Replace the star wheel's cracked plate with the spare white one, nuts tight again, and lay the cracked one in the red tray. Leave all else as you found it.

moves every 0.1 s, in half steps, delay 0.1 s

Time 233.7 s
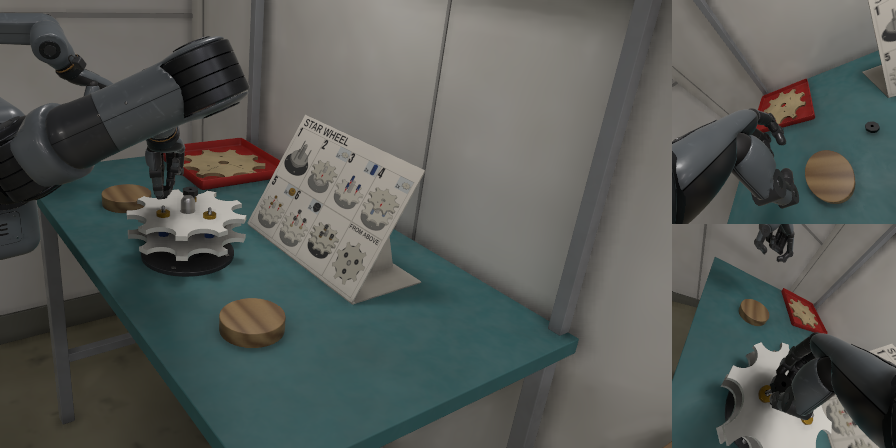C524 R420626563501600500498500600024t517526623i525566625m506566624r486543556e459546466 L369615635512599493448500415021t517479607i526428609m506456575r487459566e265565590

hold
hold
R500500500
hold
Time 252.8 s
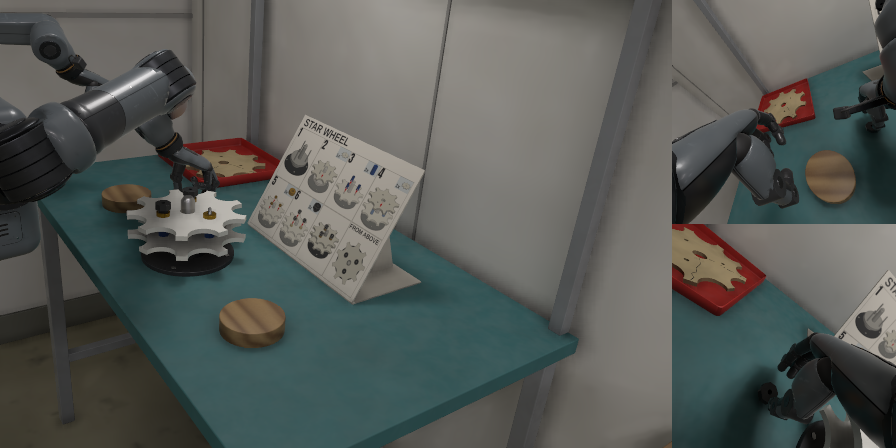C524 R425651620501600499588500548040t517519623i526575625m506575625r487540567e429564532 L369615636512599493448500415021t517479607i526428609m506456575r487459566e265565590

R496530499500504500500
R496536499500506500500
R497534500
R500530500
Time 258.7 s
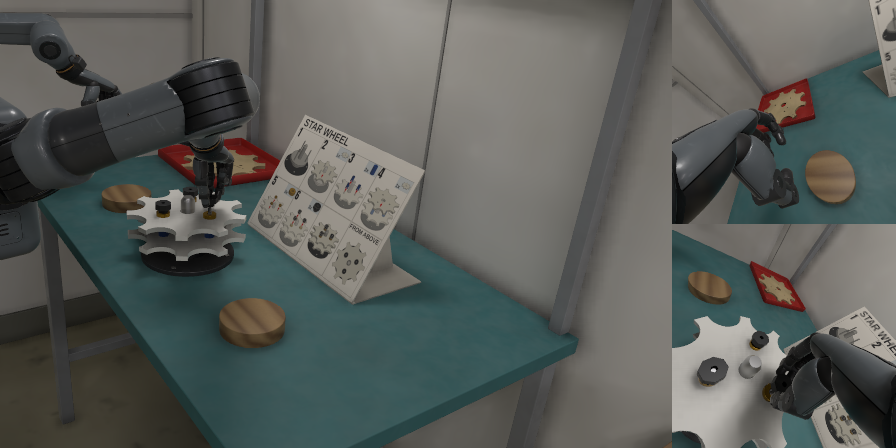C524 R443629566500600499519501598024t516526624i525566625m506567625r486543556e462551462 L369615636512599493448500415021t517479607i526428609m506456575r487459566e265565590

R500512500
R500512500
R500512500
R500506500501502499500
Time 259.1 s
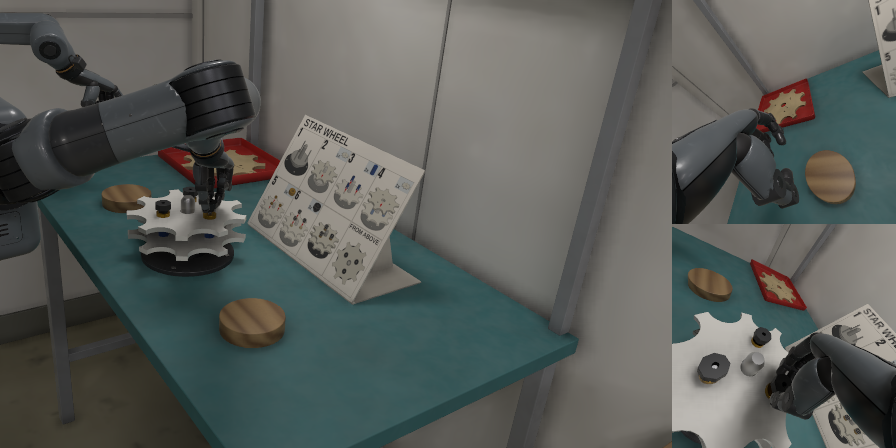C524 R444632566500600499519501598024t517525624i525565625m506566625r486543556e462552463 L369615636512599493448500415021t517479607i526428609m506456575r487459566e265565590

R500502500500510500500
R500502500500536500500
R501502501500564500500e486466542
R501502501500586500500
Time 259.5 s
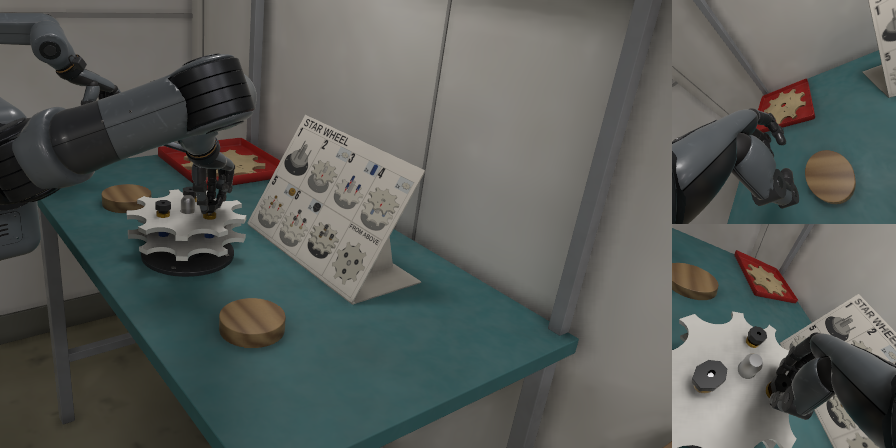C524 R444632566500600500536500593024t517525624i525565624m506566624r486543556e462550465 L369615636512599493448500415021t517479607i526428609m506456575r487459566e265565590

R501500501500598497500
R503500503500604497500
R503500503500606497500e471486604
R503500503500608497500
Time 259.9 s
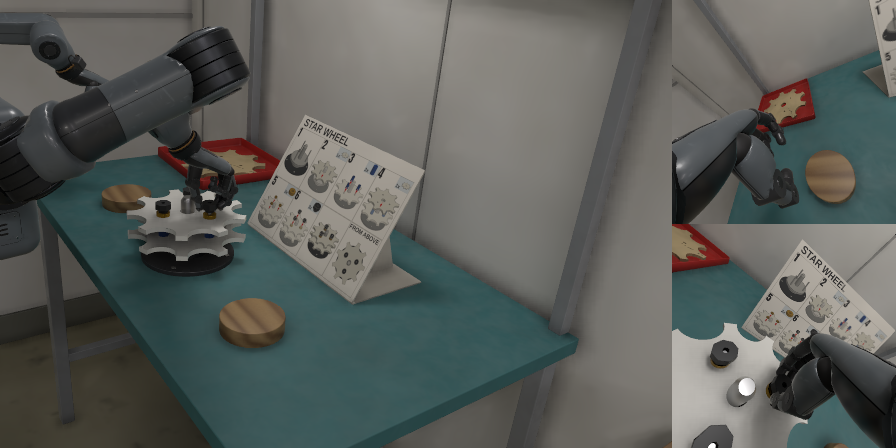C524 R444632566500600500584500554024t516525624i525565624m506566624r486543556e458545481 L369615636512599493448500415021t517479607i526428609m506456575r487459566e265565590

R503500500500606497500
R503500500499590499500
R501500501499568499500
R501498501499540499500
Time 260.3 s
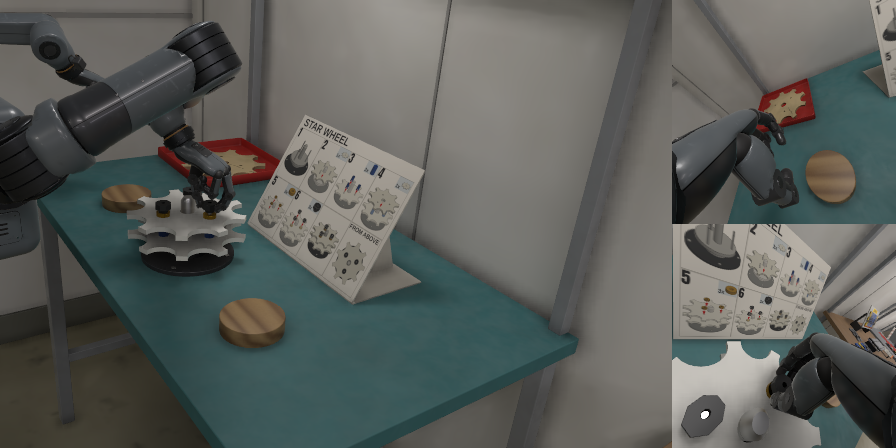C524 R444632566500600500597500476024t516525624i525565624m506566624r486543556e453546499 L369615636512599493448500415021t517479607i526428609m506456575r487459566e265565590

hold
hold
R508500500t504522494i499490497m500489496
R517500500t501509498i500496499m500496499e500494494
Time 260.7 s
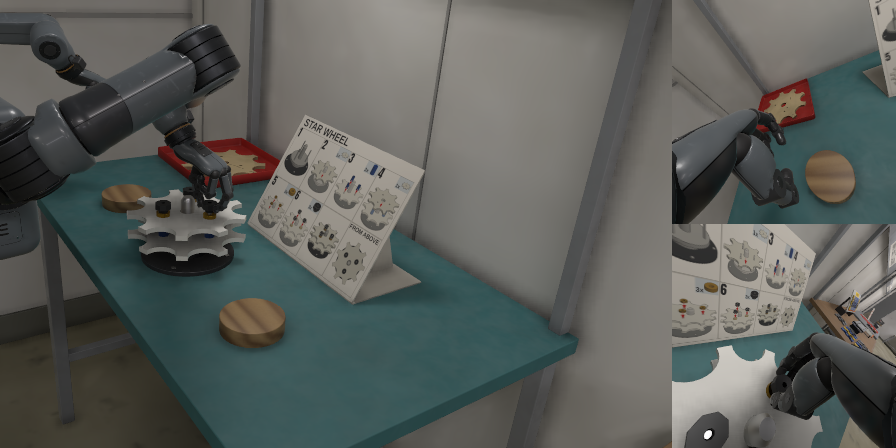C524 R444632566500600499594499465024t516525624i525565624m506566624r486543556e451547502 L369615636512599493448500415021t517479607i526428609m506456575r487459566e265565590

R528500506t500500499i500501500m500501500
R541500510t500501500i500503500m500502500
R547502505t501503500i500505501m500504501
R547502493t501505499i500504500m500504500
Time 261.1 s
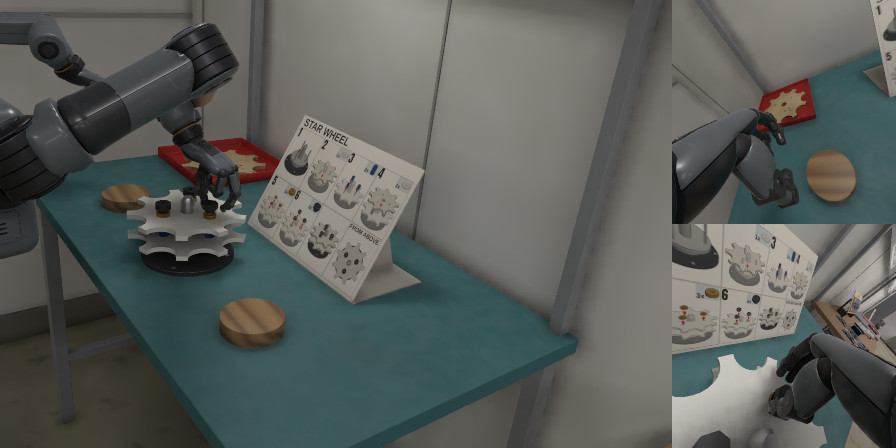C524 R449632568500600499594500465035t515515624i525566624m506567624r486543556e452547502 L368615636512599493448500415021t517479607i526428609m506456575r487459566e265565590

R538502476t500505499i501506500m500506500r500500501
R526500463t499501499i501509500m500509500r500499505 L501498496
R505500456m500507500r500497506
R486500457t496497499r500498507 L497498497
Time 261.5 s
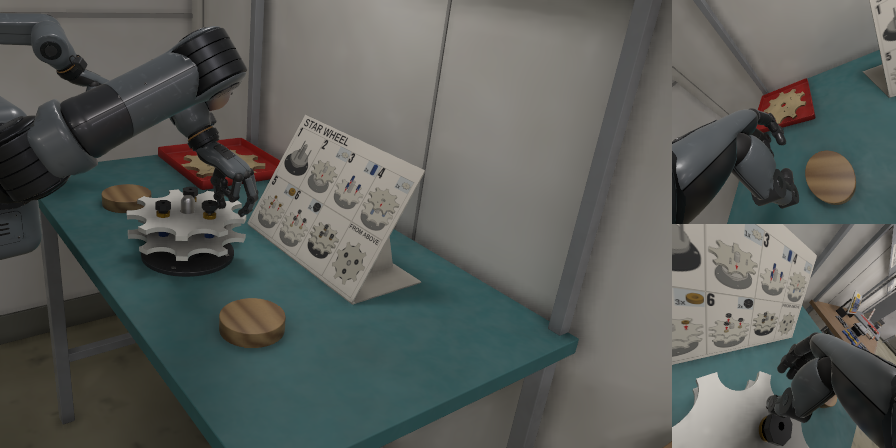C524 R457632564501600499593499464038t520520624i526574624m506575625r487542559e454547497 L369615636512599493448500415021t517479607i526428609m506456575r487459566e265565590

R469500469500498500500t495495500i500502500r500499505
R461502483t495492500r500500504
R459502504t496491501
R463502522t499490501 L497500503
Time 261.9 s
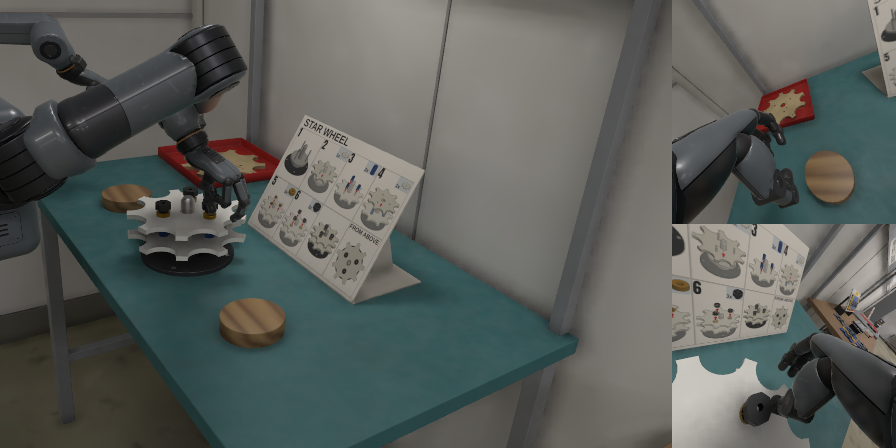C524 R451632558501600500593499464039t515521623i526577624m506577624r487540566e455546493 L369615635512599493448500415021t517479607i526428609m506456575r487459566e265565590

R476502535t501491501
R491500540t503494500
R511500537t505497500
R525502528t505501500 L503500500
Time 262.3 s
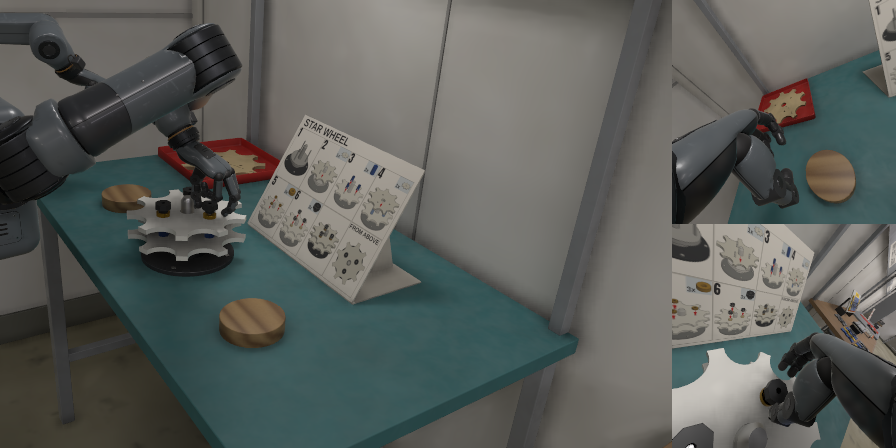C524 R447632565501600499594499465050t514511623i526577624m506577624r487540566e453547500 L368615636512599493448500415021t517479607i526428609m506456575r487459566e265565590

R535502513t503503500 L504500499
R540500497t502505500
R531498480t501506500
R521500468t500508500
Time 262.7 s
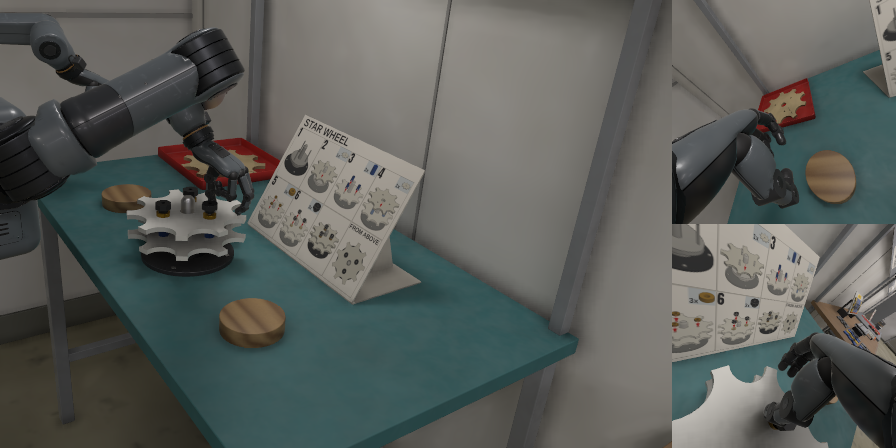C524 R454632567500600499594499465051t519510623i526577624m506577624r487540566e453548500 L369615636512599493448500415021t517479607i526428609m506456575r487459566e265565590

R506500458t497509500
R489500455e503486472
R472502463t493501500e497486486
R458502480t493496500
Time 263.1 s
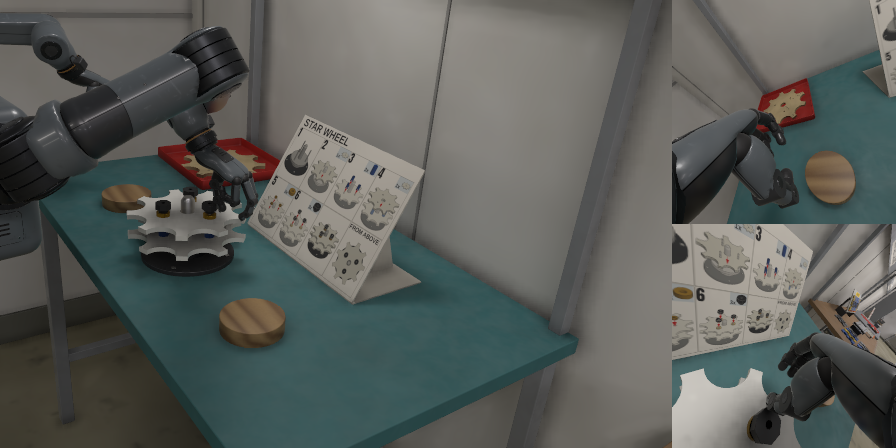C524 R456632560501600500593499464037t521523623i526577624m506577624r487540566e455546494 L369615636512599493448500415021t517479607i526428609m506456575r487459566e265565590

R456500501t494493501
R463502520t496491501
R476502535t499491501 L497502503
R490502541t501492500
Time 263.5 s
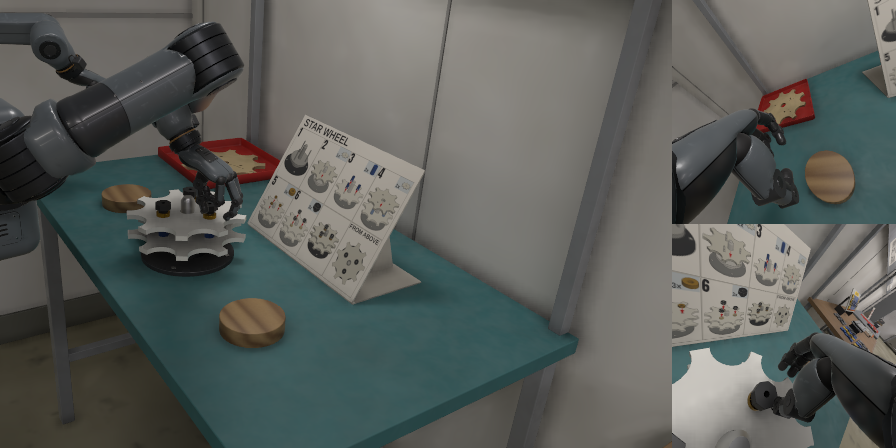C524 R448633560501600500594499465041t512520623i526577624m506577624r487540566e454545496 L369615635512599493448500415021t517479607i526428609m506456575r487459566e265565590

R508500540t505494500
R525500531t507499500
R537500514t507503501 L504500501
R540500497t506506501
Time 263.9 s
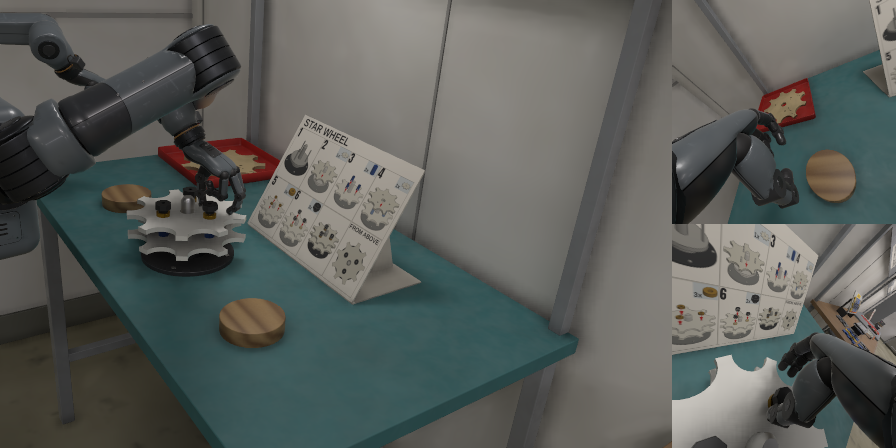C524 R449633567500600499594499465051t513509623i526577624m506577624r487540566e452547502 L368615636512599493448500415021t517479607i526428609m506456575r487459566e265565590

R534500480t504508500
R523502466t501510500
R506502458t498510499 L503500497
R490502456
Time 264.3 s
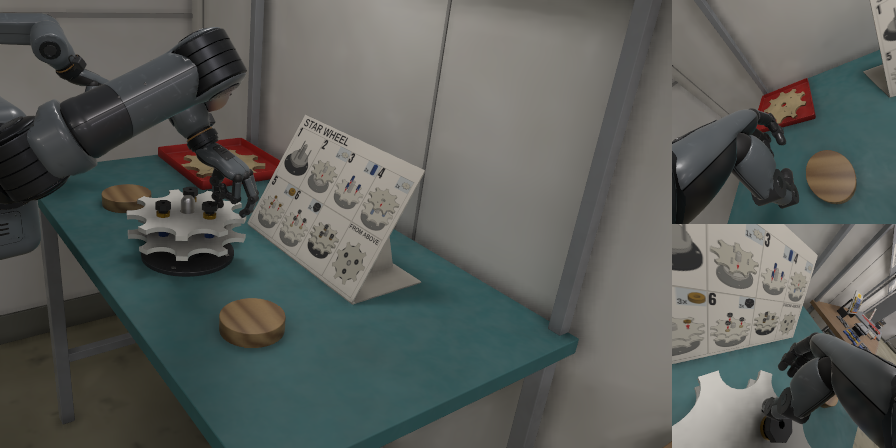C524 R456633564501600500593499464044t524517624i526577624m506577624r487540566e454547497 L369615636512599493448500415021t517479607i526428609m506456575r487459566e265565590

R472500466t494501500
R459500481t493496500 L496498499
R456502501t494493501
R462502518t495490501
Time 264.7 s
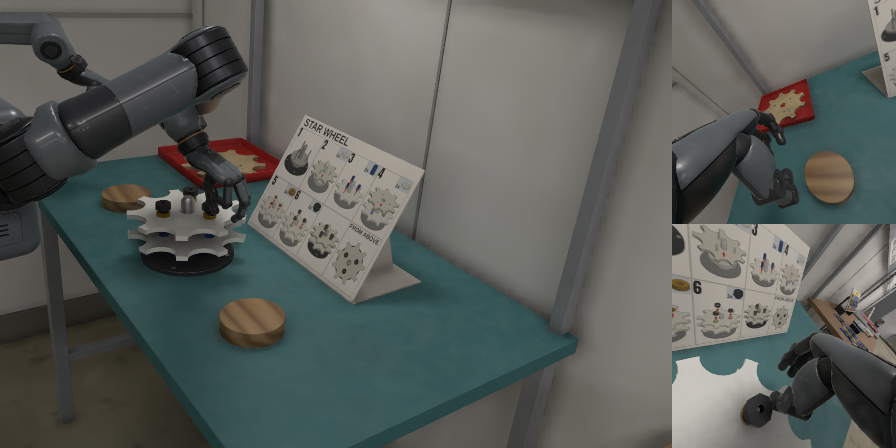C524 R451633558501600500593499464035t517526622i526577624m506577624r487540566e455546493 L369615635512599493448500415021t517479607i526428609m506456575r487459566e265565590

R474502534t498489501 L497502503
R488502542t502489501
R508502542t506492501
R525502534t508497501e493504516
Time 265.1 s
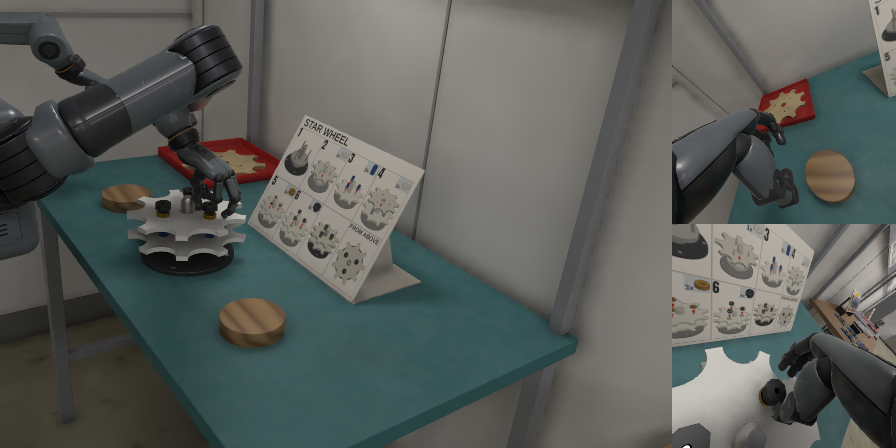C524 R447633564501600499594499465048t511512623i526577624m506577624r487540566e453547499 L368615635512599493448500415021t517479607i526428609m506456575r487459566e265565590

R537500517t507502500 L503500500
R541498499t505505500
R533500479t503505500
R523500466t500507500
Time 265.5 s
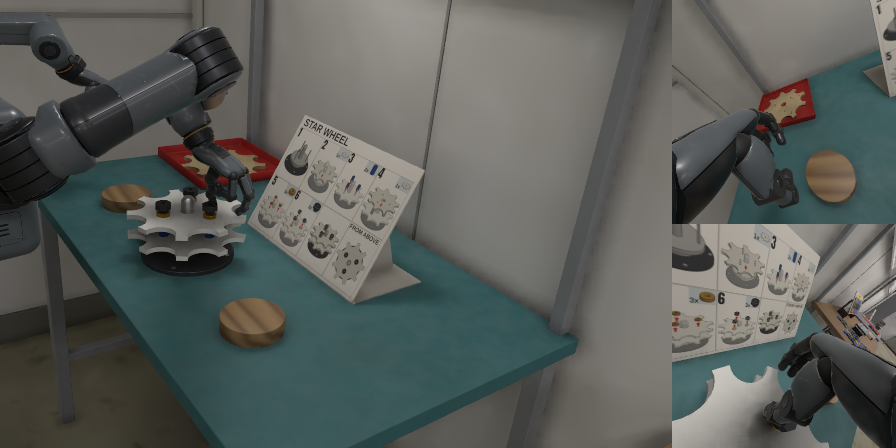C524 R454633567500600499594499465051t519510624i526577624m506577624r487540566e453548501 L368615636512599493448500415021t517479607i526428609m506456575r487459566e265566590

R506500458t498508499 L501498499
R489502455t495507499
R471502462t494502500 L500498497
R456502478t493497500
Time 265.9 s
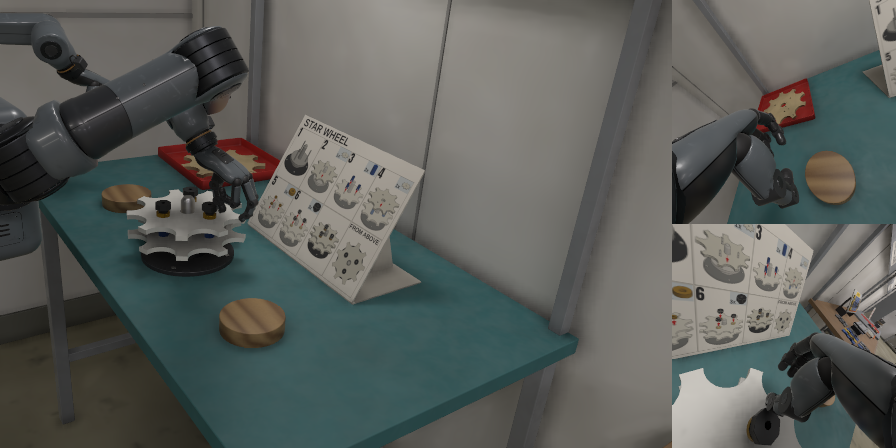C524 R456633559501600500593499464038t521522623i526577624m506577624r487540566e455546494 L369615636512599493448500415021t517479607i526428609m506456575r487459566e265565590

R453500501t494494501 L496500501
R457500520t496492501
R464498529t499491501 L497502503
R473494527
